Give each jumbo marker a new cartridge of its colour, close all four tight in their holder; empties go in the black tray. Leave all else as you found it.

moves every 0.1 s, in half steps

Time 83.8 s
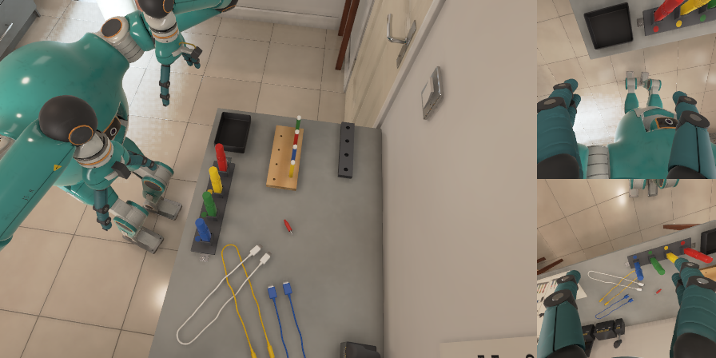C562 R431657324500600500538500593126t500425646i512574647m488574647e380634282 L443671413500600500462500407126t500575645i512426647m488426647e469649473

hold
B501498503
B505492511
B510485521
B515478530
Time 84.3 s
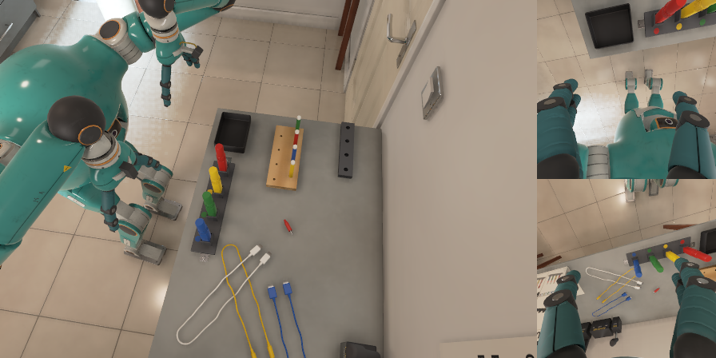C562 R436657323500600500534500594126t500425646i512574647m488574647e385634280 L444671413500600500466500406126t500575645i512426647m488426647e468649473

B518472537
B520470541
B520469542
B519471540
B517474535
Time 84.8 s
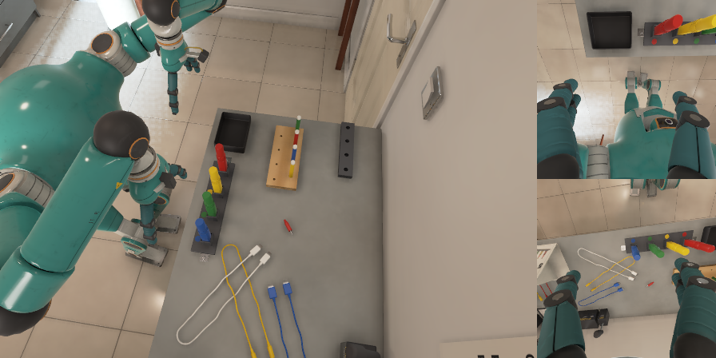C562 R453657317500600500519500598126t500425646i512574647m488574647e408634268 L447671407500600500481500402126t500575645i512426647m488426647e461649472

B513480528
B509487519
B504494509
hold
hold
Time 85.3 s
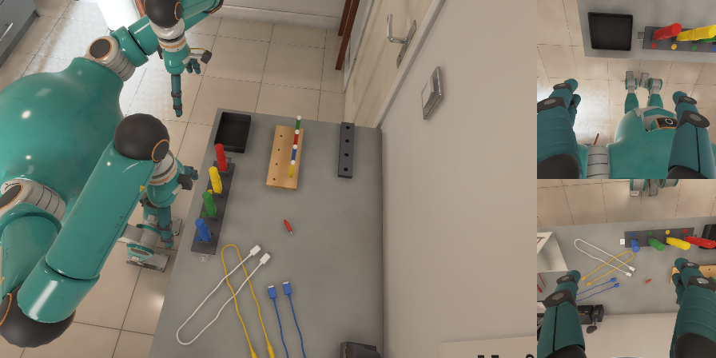C562 R458657317500600500514500599126t500425646i512574647m488574647e419634264 L448671406500600500486500401126t500575645i512426647m488426647e459649471

hold
hold
R503508513500518500500t500502500i500498500m500498500 L511506506502484501500t500497500i500503500m500503500e485488519
R505514529500538500500t500511500i500489500m500489500 L520514516503464500500t500489500i500511500m500511500e467474538
R506522546500556500500t500512500i500488500m500488500 L531518525504448498500t500488500i500512500m500512500e461470543
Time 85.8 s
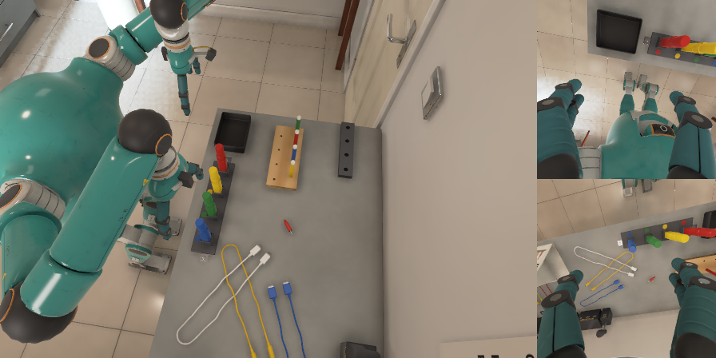C562 R459659321500600500533500594117t500432646i512566647m488566647e419633265 L451673409500600502504502400117t500568646i512434647m488434647e455646475

R509526559500568500500t500510499i500489499m500489499 L539522529504438501500t500490500i500511500m500511500e464480538
R512528561500572500500t500507499i500490499m500490499 L543526529504432501500t500493500i500511500m500511500e475496531
R512528561500574500500t500506500i500489500m500489500 L543528529504432501500t500494500i500511500m500511500e486508524
R514526560501574498500t500506500i500488500m500488500 L540528530504432501500t500494500i500511500m500511500e488510521
R512524558501574498500t500506500i500488500m500488500 L540528530506432502500t500494500i500511500m500511500
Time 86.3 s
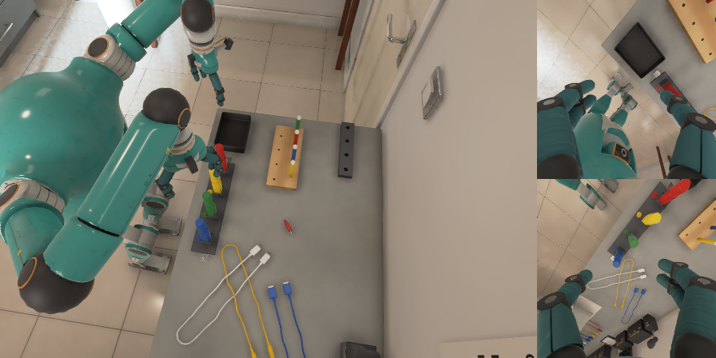C562 R462667338500600499586500552088t500444646i512549647m488549647e425629275 L462681417496600505563506422089t500556646i512450647m488450647e449645483

R510524557502574501500t500508500i500488500m500488500 L540526530505434504500t500493500i500511500m500511500
R509524556502574501500t500508500i500488500m500488500 L543526529502432504500t500492500i500511500m500511500
R509526556501574498500t500509500i500488500m500488500e511480540 L541526528502432504500t500491500i500512500m500512500
R508526557501574498500t500509500i500488500m500488500 L537526527503436505500t500491500i500512500m500512500
R508526557501572498500t500509500i500488500m500488500 L531520522503450503500t500491500i500512500m500512500
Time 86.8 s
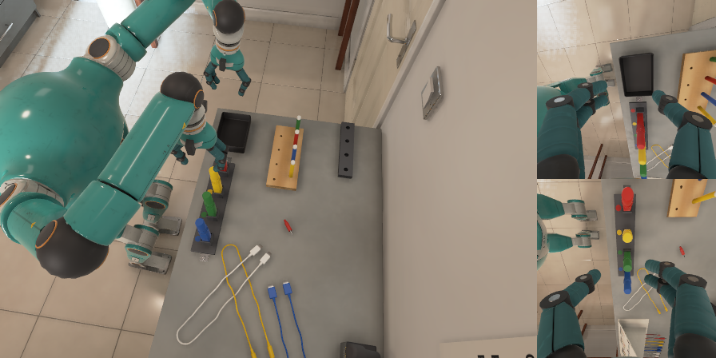C562 R464674353500600500599500484058t500456646i512531647m488531647e430625286 L473688425488599503596512474059t500544646i512467647m488467647e447648487

R510526557500572500500t500509500i500495500m500495500e528504545 L525514517502464501500t500491500i500513500m500513500
R510526557500574500500t500512500i500495500m500495500e526506547 L512506510500480500500t500489500i500507500m500507500
R510528557500574500500t500512500e528512545 Lt500488500i500506500m500506500
R509526559501574498500t500505500i500499500m500499500e524508547 Lt500487500i500504500m500504500
R508530560501574498500t500508498i500492498m500492498 Lt500497499i500502499m500502499
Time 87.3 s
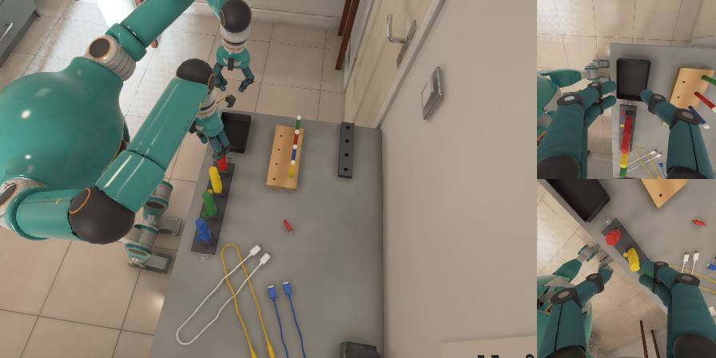C562 R467681370500600500565500424038t500470646i512525647m488525647e437626300 L475689426488599502598512486032t500527646i512478647m488478647e447649488

R506534559500572500500t500504500i500499500m500499500 Lt500491497i500509498m500509498
R506540553500566500500t500509498i500494499m500494499 Lt500495500i500501500m500501500
R507542536501546498500t500517495i500489497m500489497 Lt500492498i500505499m500505499
R505540517501524498500t500499501i500502501m500502501 Lt500484494i500511496m500511496
R502526504t500494502 Lt500500501i500497501m500497501
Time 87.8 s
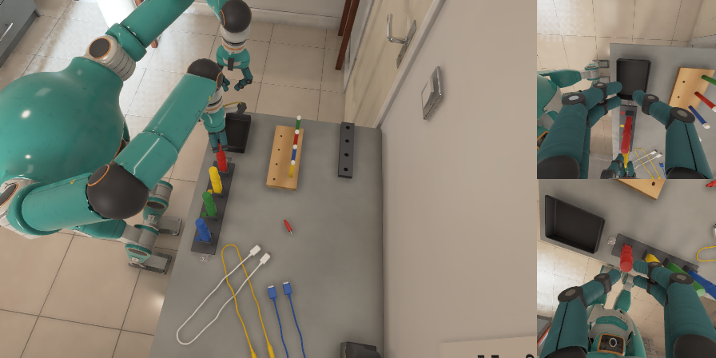C562 R469692379500600500528500404021t500481644i512519646m488519646e441628310 L475689426488599502598512486009t500514642i512488644m488488644e447649488

Ri500508502m500508502
Li500492502m500492502
R500500500
R500504500
R500520500
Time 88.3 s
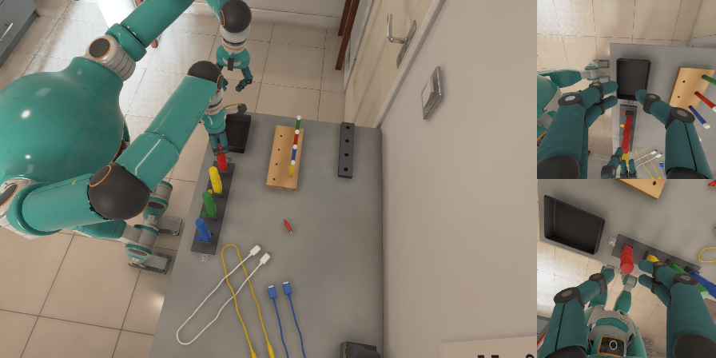C562 R469693380500600500528500404033t500474645i512524647m488524647e441628310 L475689426488599502598512486024t500521646i512480646m488480646e447649488

R502540501e506510502
R502558501e511516506
R502566501
R500558500
R500542500
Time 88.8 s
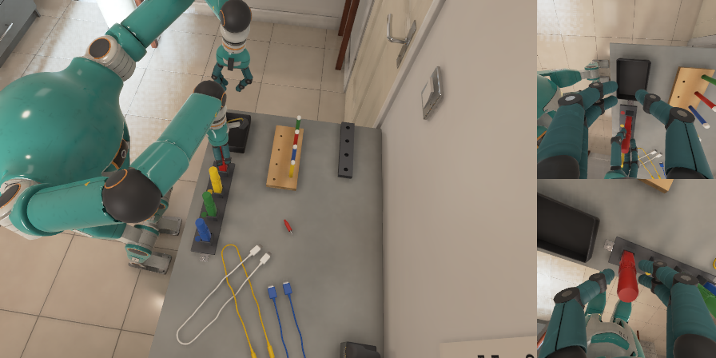C562 R469707380500600500528500404033t500474645i512524647m488524647e444633311 L475689426488599502598512486024t500521646i512480646m488480646e447649488

R500522500
hold
hold
Rt500504500i500495500m500495500
R499498502500498500500t500510500
R499498502500494500500t500507500i500495500m500495500
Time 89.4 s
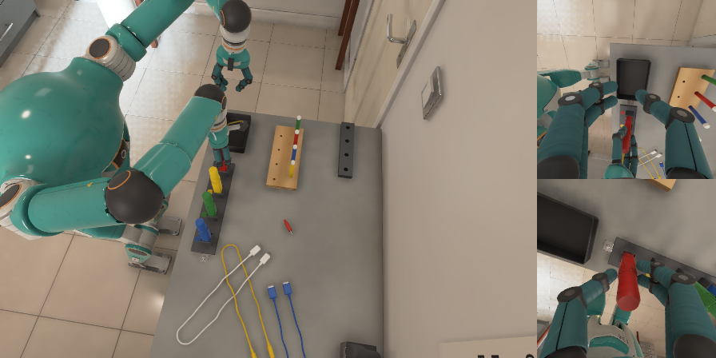C562 R469709380500600500529500404023t500480645i512520647m488521647e445635311 L475689426488599502598512486024t500521646i512480646m488480646e447649488

R499500502500486500500t500505500i500495500m500495500
R499500502500456500500t500499500i500495500m500499500
R498500499500422500500t500505498i500496498m500496498e508516493
R498500499500402500500t500517493i500489495m500488495
R498500499500394500500t500527487i500482492m500480492
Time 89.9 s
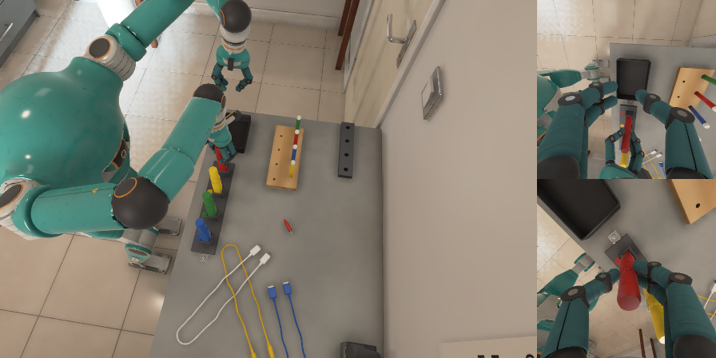C562 R468710380500600500579500439016t500484645i512516646m488518646e447638310 L475689426488599502598512486024t500521646i512480646m488480646e447649488

R498500499500392500500t500522489i500485494m500483494e508520491
R500498497500390500500t500524487i500483493m500481492
R500498497500388500500t500527485i500481492m500478491
R500498497500388500500t500523488i500484493m500480492e508522493
R500498497500390500500t500526486i500481492m500477490
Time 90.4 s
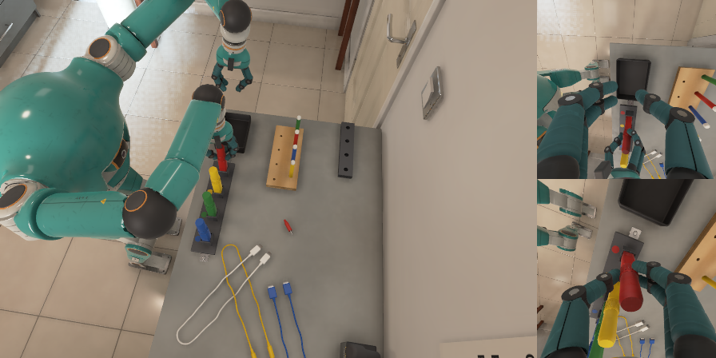C562 R468709379500600500593500538015t500485644i512515645m488518646e449644307 L475689426488599502598512486024t500521646i512480646m488480646e447649488

R501498498500390500500t500529484i500479491m500475489
R501498498500390500500e507520498
R503500500500388500500
R501500498500390500500t500528484e506518499
R503500500500390500500
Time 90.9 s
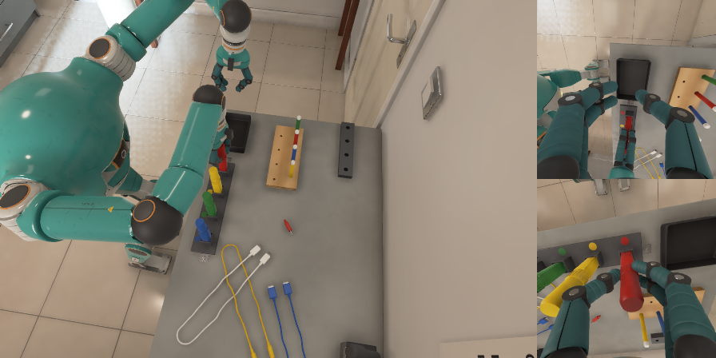C562 R469709379500600500514500599014t500485644i512515645m488518646e451650306 L475689426488599502598512486024t500521646i512480646m488480646e447649488

R503500500500388500500e504514501
R503500500500388500500
R503500500498390499500
R502500501498390499500e505516504
R502500501500390500500
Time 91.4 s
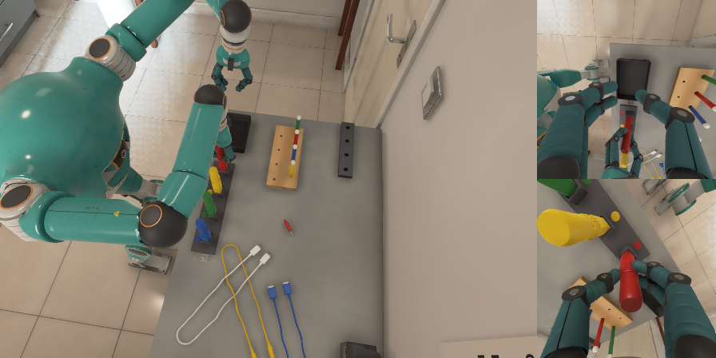C562 R469709379500600500421500562014t500485644i512515645m488518646e452655306 L475689426488599502598512486024t500521646i512480646m488480646e447649488

R502500501500390500500e503512503
R502502501500390500500
R500500503500390500500
R500500503500390500500e503512505
R500500503501388498500
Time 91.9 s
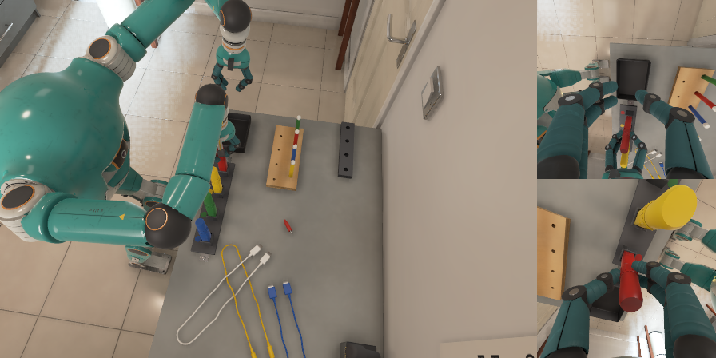C562 R469709380499600500407499464014t500485644i512515645m488518646e453659307 L475689426488599502598512486024t500521646i512480646m488480646e447649488

R500500503501388498500e502508501
R499502502500396500500
R499500502500436500500
R499500502501478498500t500526486i500481492m500476490
Rt500521490i500486495m500481492
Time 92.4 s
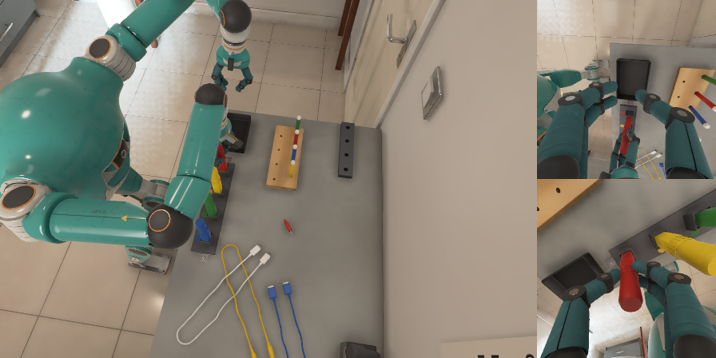C562 R469709380500600500444500417014t500485644i512515645m488518646e454661308 L475689426488599502598512486024t500521646i512480646m488480646e447649488

Rt500520491i500487495m500482493
R502500501t500515493i500490496m500486495
R502500501500502500500t500505498i500496499m500495499
R500500500500510500500t500499500i500501500m500501500
R501500498500546500500t500498500i500502500m500502500
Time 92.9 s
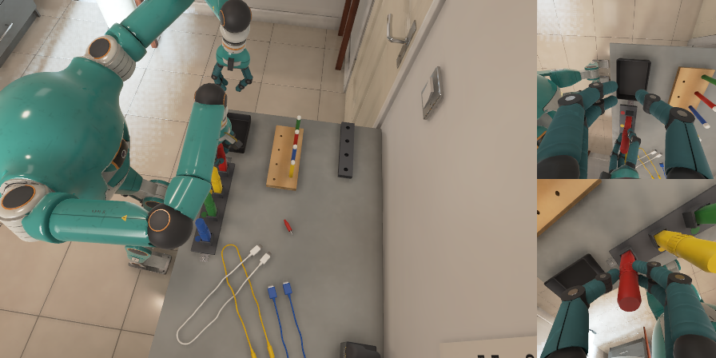C562 R469709380500600500438500422018t500483645i512516646m488520646e454661308 L475689426488599502598512486024t500521646i512480646m488480646e447649488

R503500497500582500500t500498500i500503500m500503500e500488497
R501500498500600500500t500497500i500504500m500503500
R500500497500608500500m500503500
R500500497500610500500t500497500i500503500m500501500e497486497
R500500497500610500500
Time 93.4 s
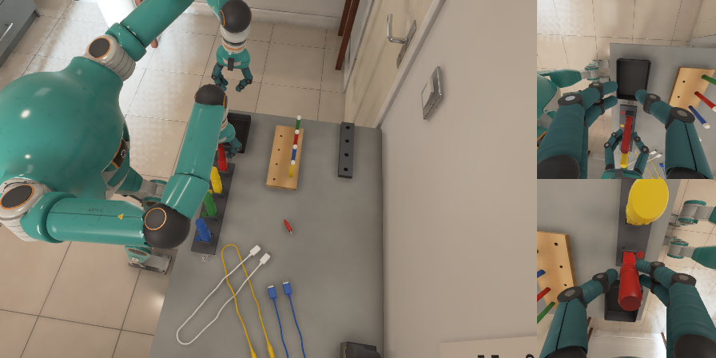C562 R470709379500600500400500507026t500479645i512521646m488523647e453658307 L475689426488599502598512486024t500521646i512480646m488480646e446649488

R500500497500610500500t500497500i500502501e496480499
R500500497500610500500i500502501
R498498499500610500500
R498500499500612500500i500501500e496484499
R498500499500610500500t500499501i500501500
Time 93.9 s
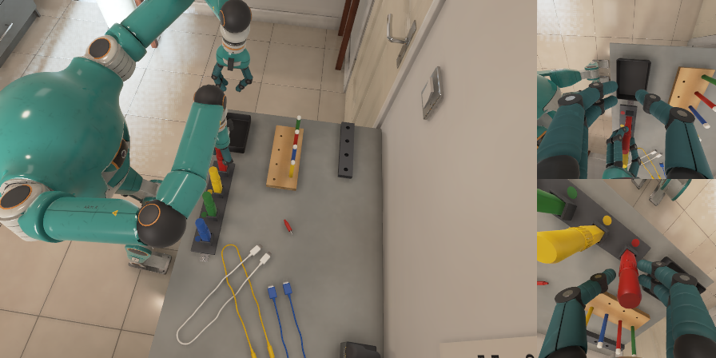C562 R469709379500600500457500590029t500476645i512523647m488523647e452654306 L475689426488599502598512486024t500521646i512480646m488480646e447649488

R497500500500610500500
R497500500500610500500e494480501
R497500500500610500500
R497498500502610501500
R497500503502610501500e493478502
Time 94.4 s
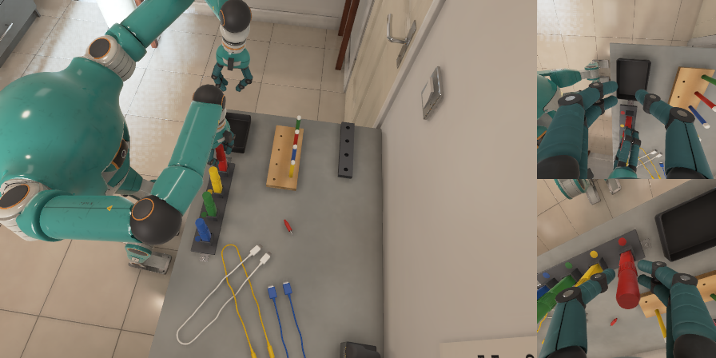C562 R468709379500600500556500583031t500475646i512523647m488523647e450649306 L475689426488599502598512486024t500521646i512480646m488480646e447649488

R499500502500610500500
R499500504500610500500
R500500503500610500500e492476507
R500500503500610500500
R500500503500610500500
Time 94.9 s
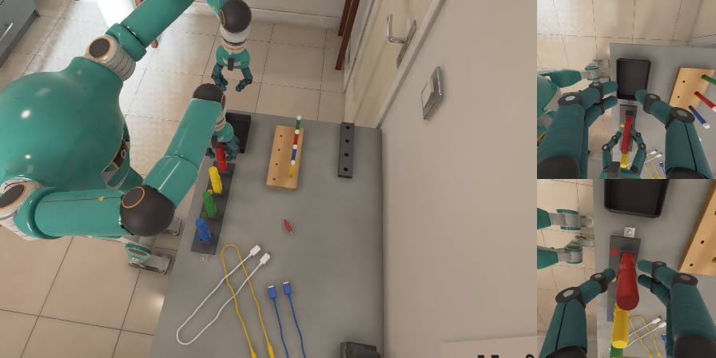C562 R468709380500600500600500493031t500476646i512523647m488523647e448643308 L475689426488599502598512486024t500521646i512480646m488480646e447649488

R500500503500610500500e491478508
R502498501500610500500
R502498501500610500500
R502498501500610500500e488472508
R502500501500602500500
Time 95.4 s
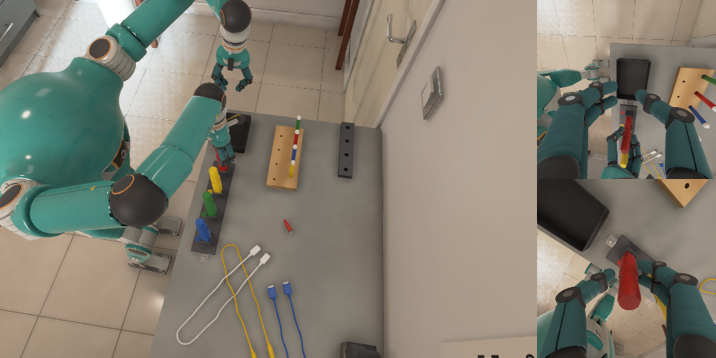C562 R469709380500600500545500411031t500476646i512523647m488523647e446637310 L475689426488599502598512486024t500521646i512480646m488480646e447649488

R502500501500564500500
R500502500500524500500
hold
hold
R500500500500498500500t500505500i500496500m500496500
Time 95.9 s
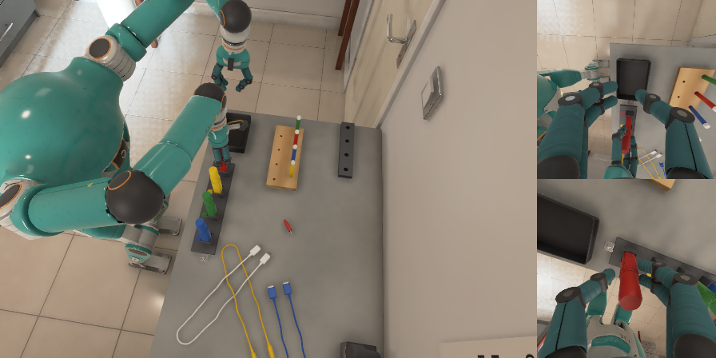C562 R469709380500600500527500404030t500476646i512523647m488523647e445635311 L475689426488599502598512486024t500521646i512480646m488480646e447649488

R501500498500496500500t500506500i500495500m500495500
R501500498500492500500t500506500i500495500m500495500
R500500500500484500500t500504500i500495500m500495500
R499500502500456500500t500507498i500496499m500495499
R497502500500424500500t500515493i500490496m500489496e507514495
